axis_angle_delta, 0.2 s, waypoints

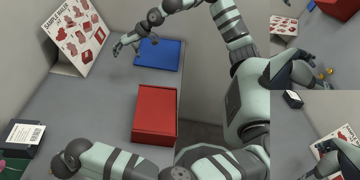R 545 -173 929, 8 2 -100, 96 26 8, 81, tips 13 -11 103, 18 88 105, 3 90 105, -11 90 102. L 585 254 811, 1 0 -100, -25 97 0, 62, tips 14 2 105, 16 -84 105, 5 -60 101, -9 -34 56. Base. Camera 365 539 1504, 13 -67 -73, -98 -21 2

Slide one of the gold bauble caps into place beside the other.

right position: 0.0 0.0 0.0; thumb: 0.0 0.0 0.0; index: 0.0 0.2 0.0; middle: 0.0 0.0 0.0; ring: 0.0 -0.1 0.0
left position: 0.0 0.0 0.0; gripper: 8.1; thumb: -0.2 0.8 -0.2; index: 0.4 -0.5 -0.1; middle: 0.1 -2.6 0.3; ring: 0.0 0.0 0.0
base: 0.0 0.0 0.0
